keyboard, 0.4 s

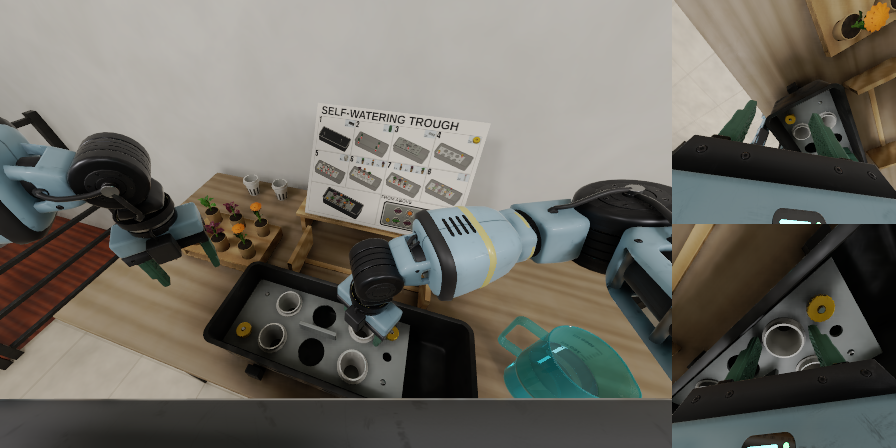R 57 511 202, 0 100 0, 70 0 -72, 66. L -264 372 250, 0 100 0, 87 0 48, 74. Base. Head 0 46. Camera 1413, 0 72 70, 100 0 0

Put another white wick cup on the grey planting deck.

R> d1 r48 z4
